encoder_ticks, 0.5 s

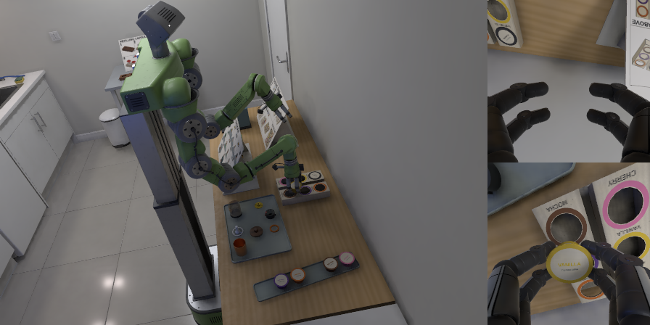R joints -23 -4 28 77 136 121 90, 465 -50 82, 7 -2 -100, 34 94 0, 31, tips 18 -24 147, 18 23 146, -18 24 147, -18 -22 146. L joints 6 -29 60 99 136 123 49, 499 247 292, 50 7 -86, -15 99 0, 46, tips 19 31 131, 18 -31 131, -18 -31 131, -18 31 131. Torso joints 831. Base. Camera 257 -1237 1203, -1 79 -61, 98 -11 -15
1791,2002,2369,2922,3595,3422,3077,31,18,-24,147,18,23,146,-18,24,147,-18,-22,146,2116,1715,2731,3170,3598,3448,2609,46,19,31,131,18,-31,131,-18,-31,131,-18,31,131,831,0,0,2048

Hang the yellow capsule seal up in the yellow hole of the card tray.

1712,2159,2313,2796,3607,3392,3173,30,18,-22,147,18,24,146,-18,23,146,-18,-22,146,2116,1715,2731,3170,3598,3448,2609,46,19,31,131,18,-31,131,-18,-31,131,-18,31,131,831,0,0,2048
